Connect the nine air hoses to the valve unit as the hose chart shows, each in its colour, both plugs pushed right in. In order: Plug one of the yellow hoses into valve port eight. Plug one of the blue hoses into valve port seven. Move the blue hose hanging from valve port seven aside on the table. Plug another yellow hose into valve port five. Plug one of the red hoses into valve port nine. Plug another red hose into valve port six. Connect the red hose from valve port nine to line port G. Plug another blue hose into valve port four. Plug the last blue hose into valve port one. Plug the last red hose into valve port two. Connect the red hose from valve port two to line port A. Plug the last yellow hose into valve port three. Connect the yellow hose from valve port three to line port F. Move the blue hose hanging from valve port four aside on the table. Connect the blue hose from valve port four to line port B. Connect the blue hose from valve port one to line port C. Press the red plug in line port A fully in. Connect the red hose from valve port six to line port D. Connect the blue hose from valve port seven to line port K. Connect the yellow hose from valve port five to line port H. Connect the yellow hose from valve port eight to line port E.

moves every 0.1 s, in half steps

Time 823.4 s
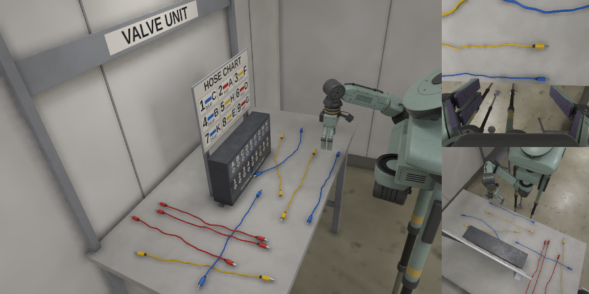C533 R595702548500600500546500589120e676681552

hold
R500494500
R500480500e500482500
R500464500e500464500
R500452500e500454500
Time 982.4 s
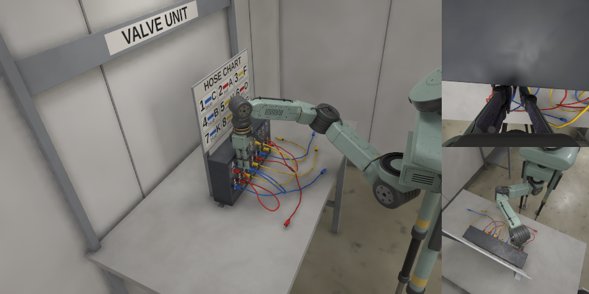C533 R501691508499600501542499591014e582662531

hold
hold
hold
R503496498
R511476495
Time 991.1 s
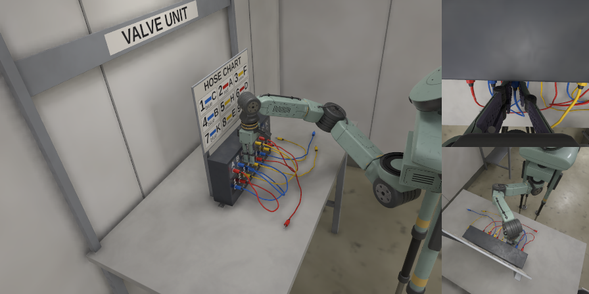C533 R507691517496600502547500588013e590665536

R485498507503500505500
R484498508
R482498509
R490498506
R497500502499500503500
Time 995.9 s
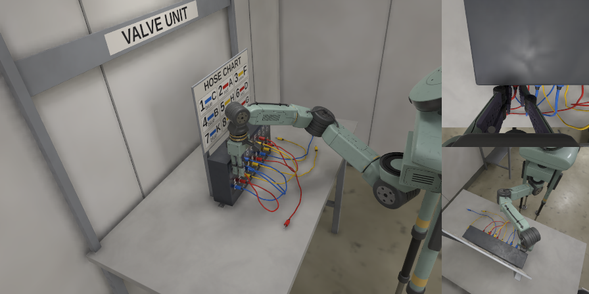C533 R495691499496600503550500587013e576663527

R490498506
hold
R495498503499500503500e504492500
R498500501499500503500
R500500500500500500500
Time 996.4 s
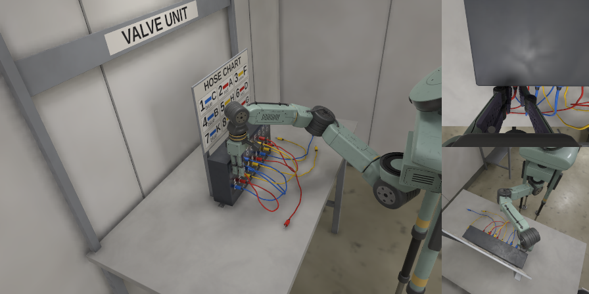C533 R495691499496600502549500587013e577662527

hold
R500500500
hold
R500500500501500502513
hold
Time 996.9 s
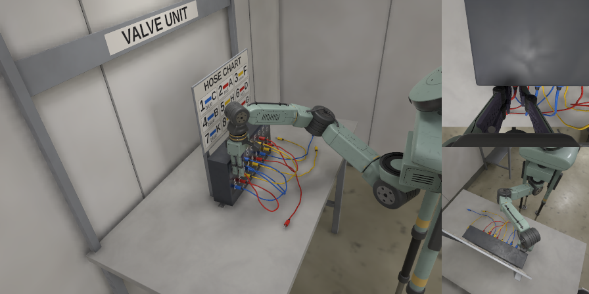C533 R495691499496600503549500587017e577662527

hold
hold
hold
R505486497
R514464491
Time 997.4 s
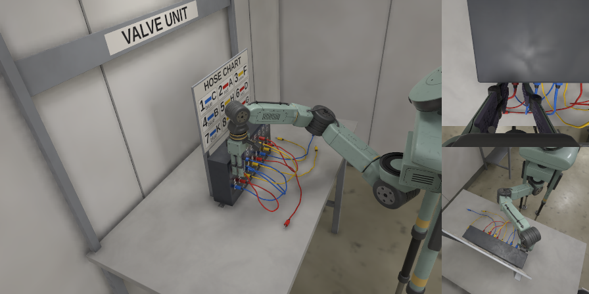C533 R496689499496600503549500587026e577662527

R533454477500494500500
R558460461499482498508
R575478446499466498500e536492520
R581500437500450500500e535504525
R581516433500436500500e523520526
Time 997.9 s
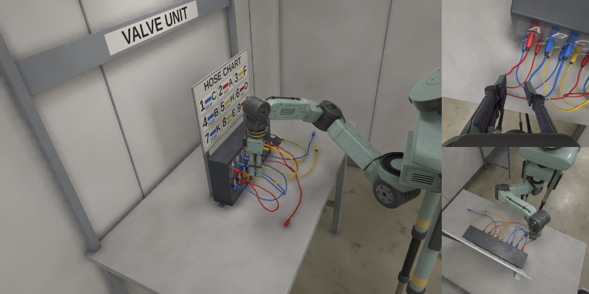C533 R513683486495600502522500597034e584659530

R576526436499430498500e517524523
R569536440499428498500e523512518
R561548447499428498500e516520518
R552562455499428498500e514526519
R543578463499428498500e509534518
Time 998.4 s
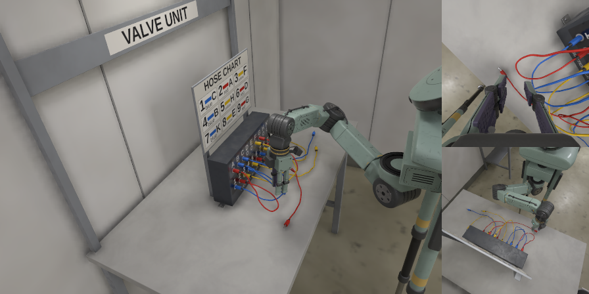C533 R529696472495600499457499590034e589665536

R537588469499432498500e507542519
R529586475499440498500e511530517
R523578481499452498500e509526514
R519570486499466498500e500536512
R511556491498480501500e499536510
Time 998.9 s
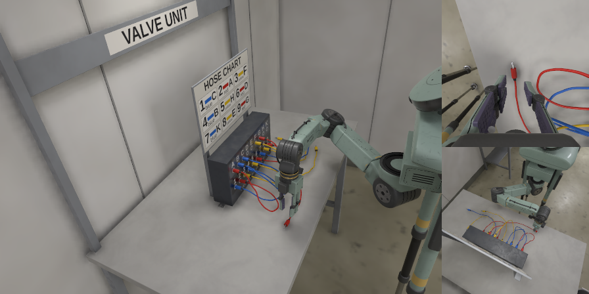C533 R536717466497600497422500563034e590674540

R504538495
R502520499500498500500
R500510500
R500504500
hold
hold
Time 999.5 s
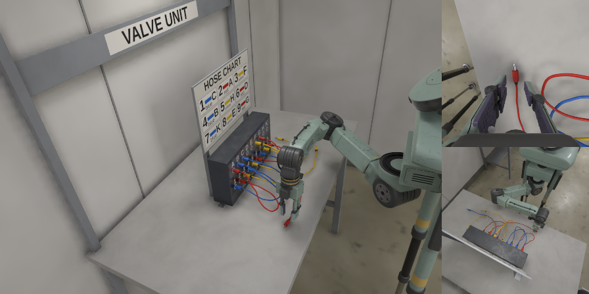C533 R536721466496600496421499561034e590677540

R498502501
R499516503499494498500
R499530503499488498492
R501534502500488500500
R501528502500492500490
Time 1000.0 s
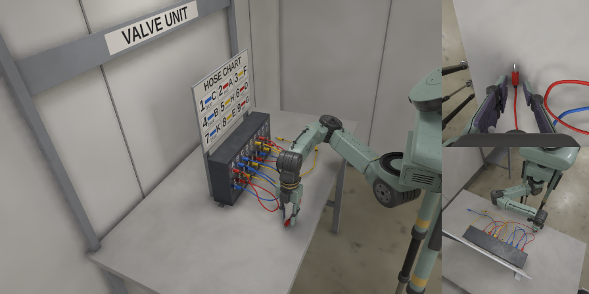C533 R536727466497600496417500556027e590681541

R501518502
R501512502
R500506500
hold
hold
R500498500500500500476
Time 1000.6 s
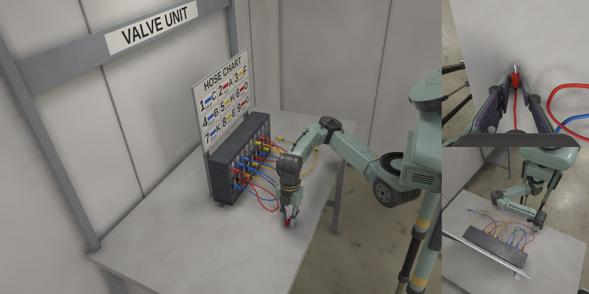C533 R536729467498600496416500555024e590683542

hold
hold
hold
hold
hold
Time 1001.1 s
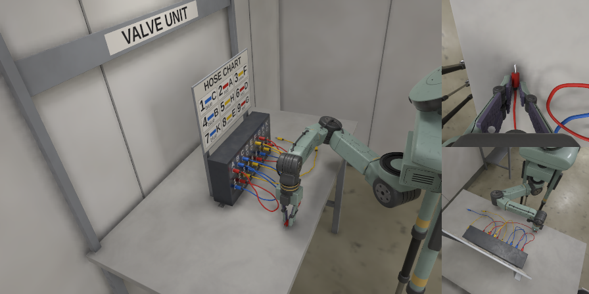C533 R536729467498600496416500555014e590683542

hold
hold
hold
hold
R500476500500502500500e503480498
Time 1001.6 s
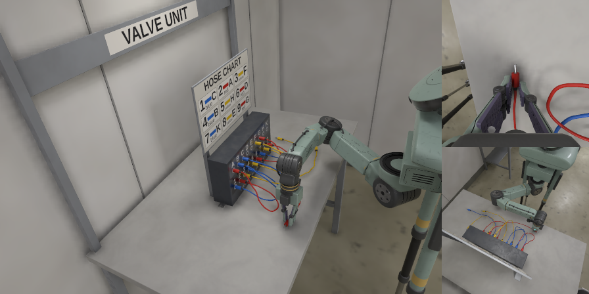C533 R536729467498600496416500555013e590683542

R499450503500508500500
R497424511500520500500
R495408518500534500500
R493400526502548499500e521432489
R491396534501558497500e527422483
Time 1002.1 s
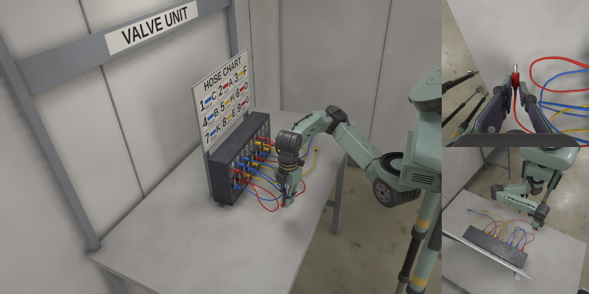C533 R535709470496600497432500574013e593670540

R489402542501562497500e533428484
R486410553501566497500e534436483
R482432566502566499500e536450487
R478450582502568499500e537462491
R476466593501566497500e535472495
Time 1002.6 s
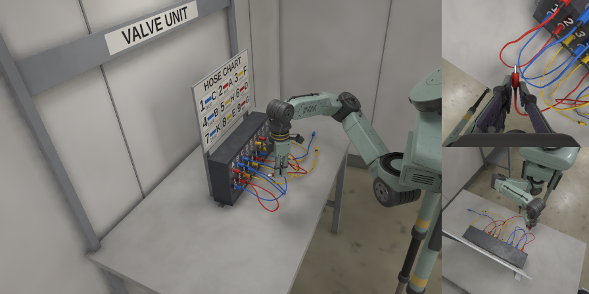C533 R530687489497600499492501600013e603655536

R473476600501566497500e527476495
R467484601502562499500e516482495
R462490604502558499500e503488493
R461496600502550499500e492494495
R461506588503538501500e486502497
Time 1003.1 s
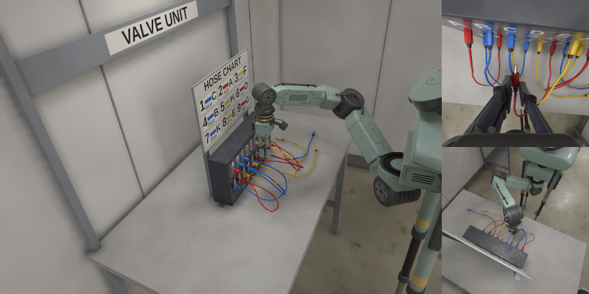C533 R522683513499600499540501591013e606651535

R466522566503520501500e484510501
R473538543
R481538522
R489530509501500502500
R495516503
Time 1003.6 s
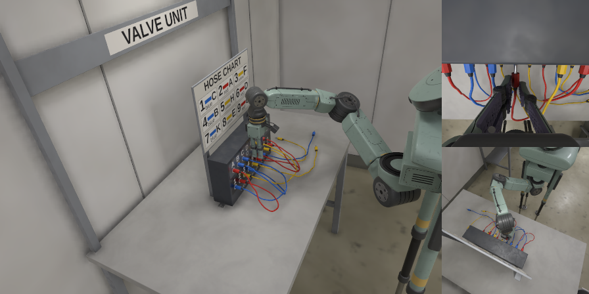C533 R516691524499600500549500587013e602655536

R498506501
hold
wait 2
R497498502
R492498505501498497500
R489500505
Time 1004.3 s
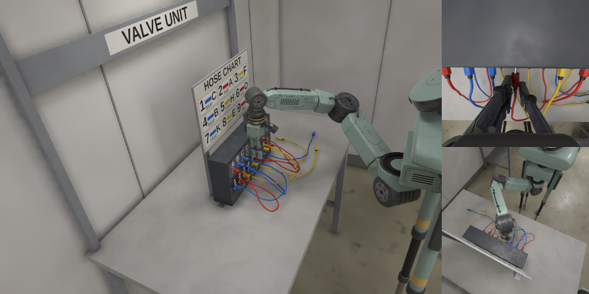C533 R515691524499600500548500587013e601656536

R489500505
R490500506
R492500505
R489500505
R487498506
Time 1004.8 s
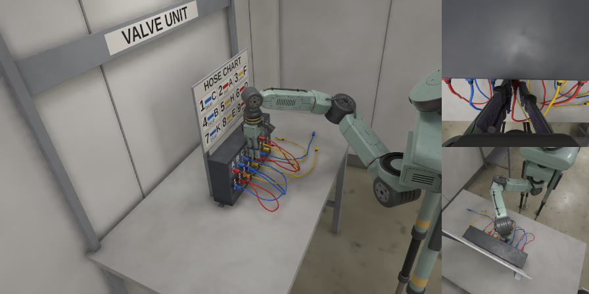C533 R513691525501600500548500588013e598656535

R485500507
R488500507502500503500
R486500509503500505500
R483500511
hold
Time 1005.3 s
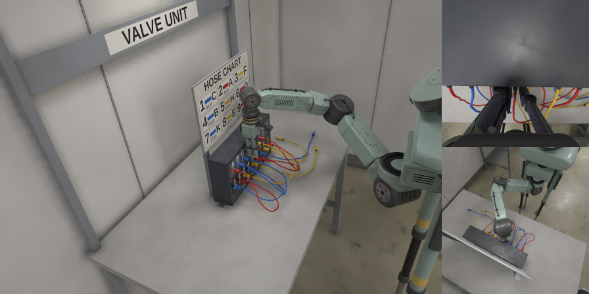C533 R511691527500600501548499588013e596657535

R493498504501500502500
R498498501e506492498
R502498499501500502500
hold
hold
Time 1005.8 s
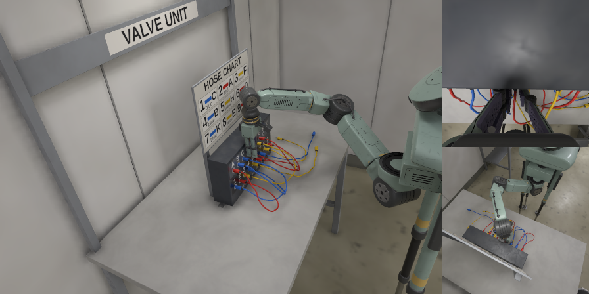C533 R510691527500600501548499588013e597656535

R500498500500500500512
hold
hold
hold
hold
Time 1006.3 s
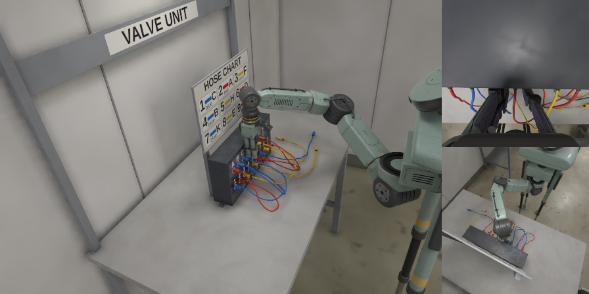C533 R510691527500600501548499588025e597656535

hold
R505488497
R514466491
R535454499500502500500
R561456518499508498500e555478505
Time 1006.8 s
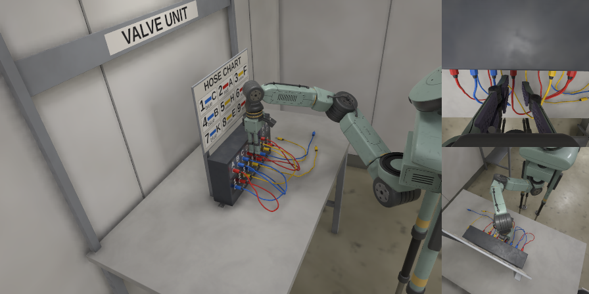C533 R516684526500600501549499587025e599653534

R579474547498518501508e577484513
R586492576500528500500e587496518
R590504597500534500500e590506519
R587510601500538500500e584506513
R587518601500544500500e582510510
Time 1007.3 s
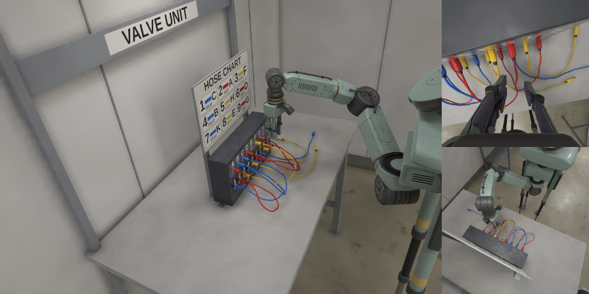C533 R539683549499600501572500570033e622652538

R584526596502546499500e574514508
R580536594502546499500e570518506
R578542590503546501500e563516503
R578544590503548501500e559518500
R577546589503548501500e552518500
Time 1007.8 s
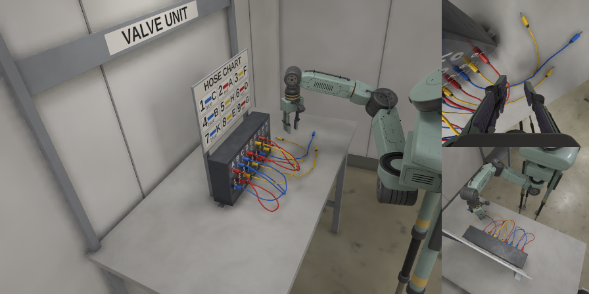C533 R560693573499600503595500532033e640657540

R578548590502548499500e545520500
R578548590502546499500e540522501
R581548591503546501500e534524502
R578548590504542500500e528524504
R580550589503538498500e522528505
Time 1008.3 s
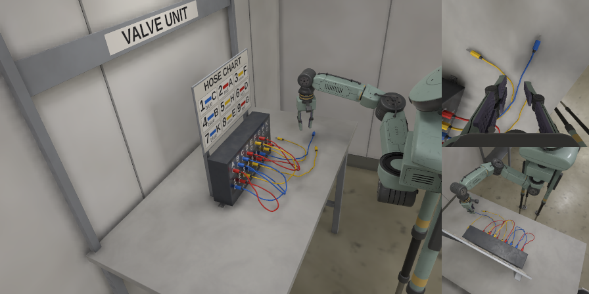C533 R582706598501600504600500491033e650663540

R574548584502532499500e513526506
R561546570503524501500e509524506
R548546557503518501500
R530540536502510499500
R515532516502504499500
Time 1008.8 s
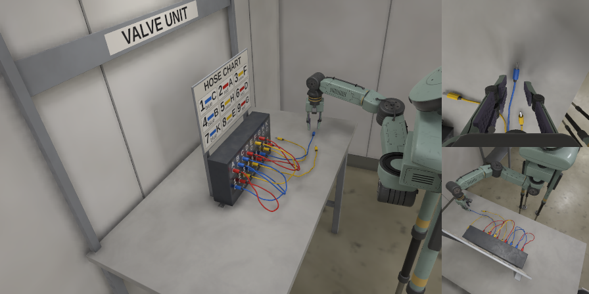C533 R594717612501600504596500474033e652670542

R504522507
R501512502
R498506501
hold
hold
hold
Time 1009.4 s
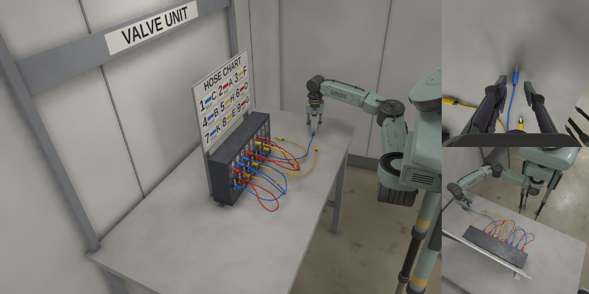C533 R595721613502600505596500473033e653672543

R497516495500510500500
R495532492500520500493
R496536493500518500500
R498528497500512500491e504506500
R499520498e503500498
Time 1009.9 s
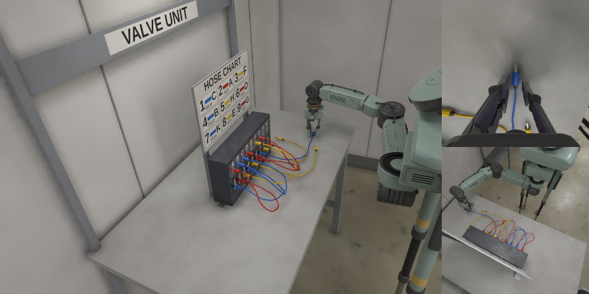C533 R594727612502600505592500462024e654674543

R499512498e503500498
R500506500e503504501
hold
hold
R500500500500500500476
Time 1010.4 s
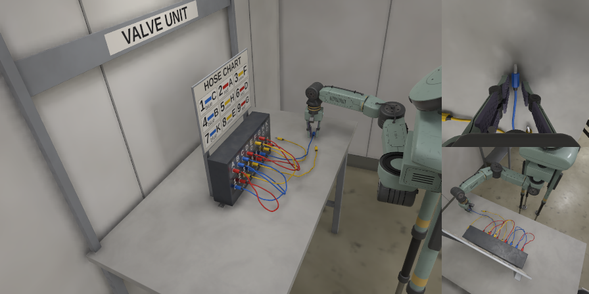C533 R594729612502600505592500461024e654675543

hold
hold
hold
hold
hold
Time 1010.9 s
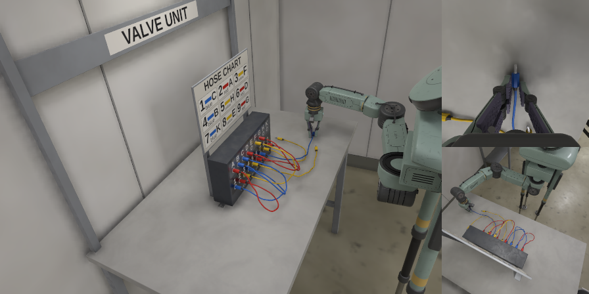C533 R594729612502600505592500461014e654675543

hold
hold
hold
hold
R498474497500498500500
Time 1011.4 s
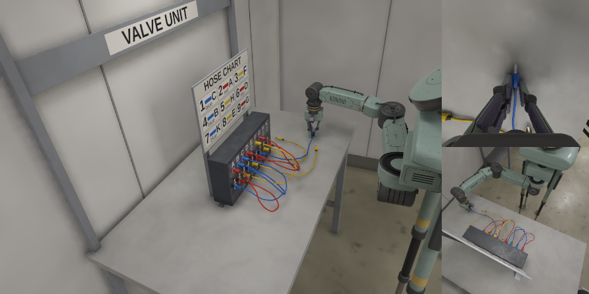C533 R594729612503600505592500462013e654675543

R493448493500492500500
R475432475500476500500
R456432457500458500500e492466491
R441440440500442500500e490466492
R435448434500434500500e487474494
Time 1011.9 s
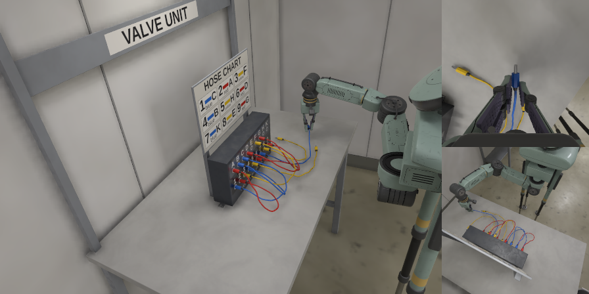C533 R584712601500600506600500496013e653667541

R431454432498428501500e483484499
R432458434497426499500e479490501
R433458431500426500500e476490503
R433458431500426500500e472490504
R430456430500428500500e464488503
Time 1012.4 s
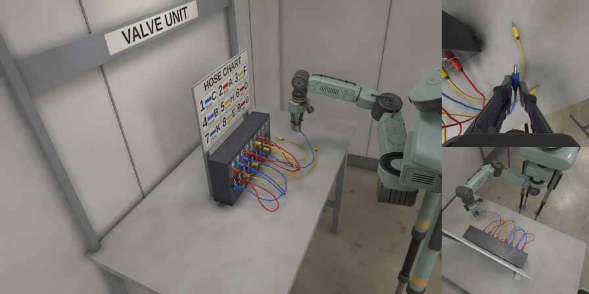C533 R566700583497600505580500560013e647664541

R430456430498432501500e457486503
R430458433498442501500e453488504
R431462439500454500500e446486504
R431472458500472500500e442486501
R438486480
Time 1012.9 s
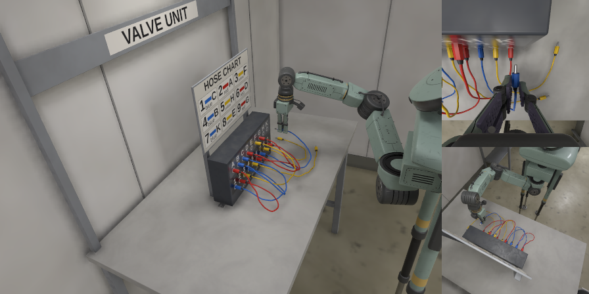C533 R549691569495600503549500587013e634660542

R454498498
R468502506
R485502507
hold
hold
hold
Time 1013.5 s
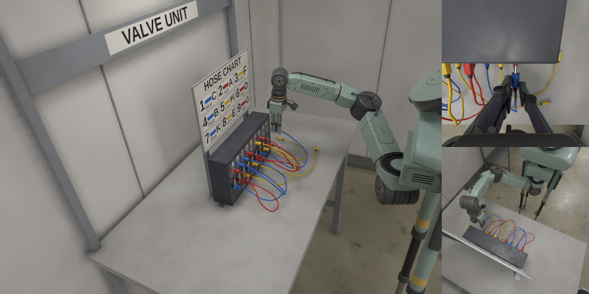C533 R542691569495600503549500587013e626660542

R498502501500498500500
R495502503
R492502505500496500500
R489500505
R490500506
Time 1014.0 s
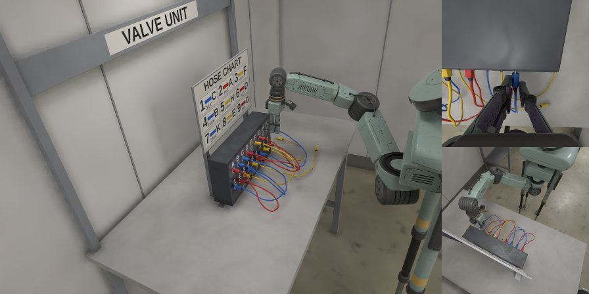C533 R540691570495600503547500588013e624661543

R490500506
R490500506
R487502506
R485502507
R485502507501500502500
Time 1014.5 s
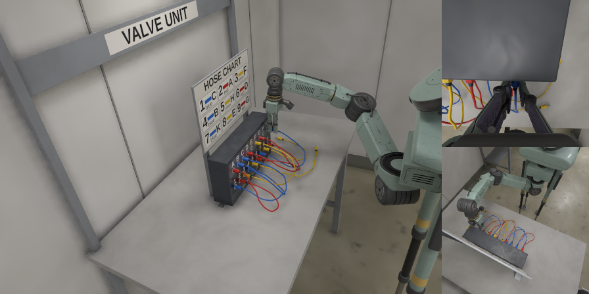C533 R538691572495600503547500588013e621661543

R485502507500500504500
R484502508
R482502509502500503500
R490500506
R498502501501500502500
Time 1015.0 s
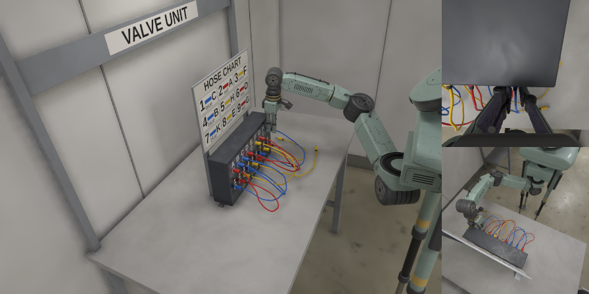C533 R537691572495600503547500588013e619661543

R502502499500500500500e508494497
hold
hold
R500500500500500500513
hold
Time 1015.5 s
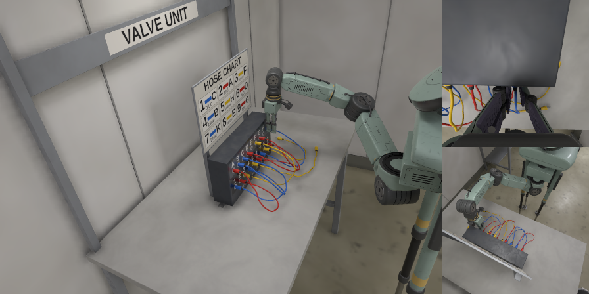C533 R537691572495600503548500588015e620660542

hold
hold
R502500499
R507482496
R518458491
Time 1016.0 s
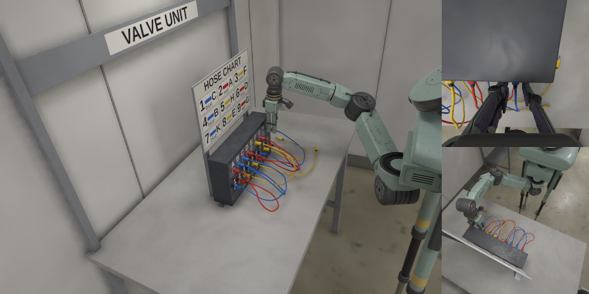C533 R538689572495600503548500588026e621660542

R547452489500508500500
R579466490500520500508e574478489
R596498503500540500500e595490490
R603530513499556498500e601504491
R595556516497564499500e590532500
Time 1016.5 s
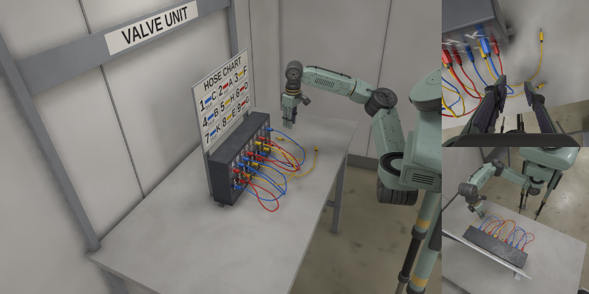C533 R560687572496600505573500568034e639657540

R591568516497570499500e585544501
R583574516497572499500e578536493
R581576515499574498500e576524485
R577576513499566498500e569522482
R570572513497556499500e561520481
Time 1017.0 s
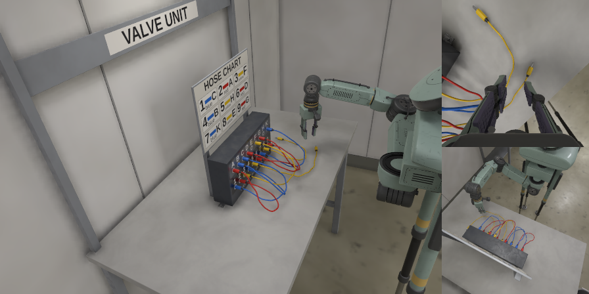C533 R581707576499600505599500511034e661665537

R560570512498546501500e551524484
R545560507500532500500
R527548505500518500500
R513536501
R503520501
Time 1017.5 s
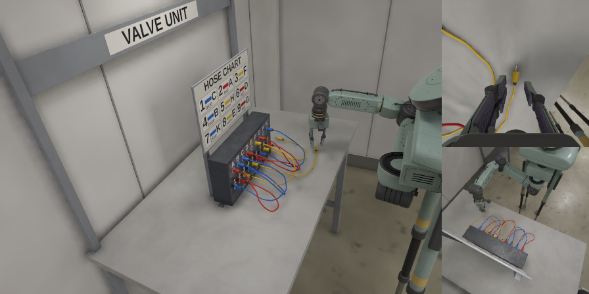C533 R590721577500600505600501490034e670671535

R500510500
hold
hold
hold
R500514496499506498500
R498528494501512497493
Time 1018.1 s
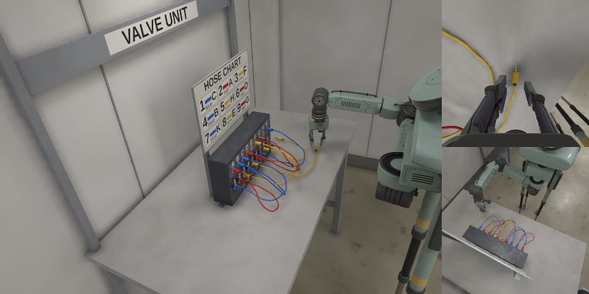C533 R590723577501600505599500489034e670672535

R497532495502512499500
R498528497500508500490e504506500
R501520497
R500510500500502500500
R500506500
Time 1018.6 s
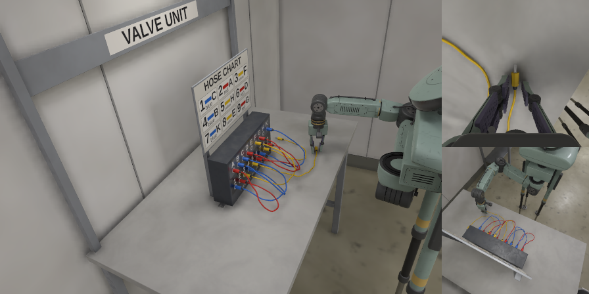C533 R590729576502600505598499482024e671674535

hold
hold
R500500500500500500476
hold
hold
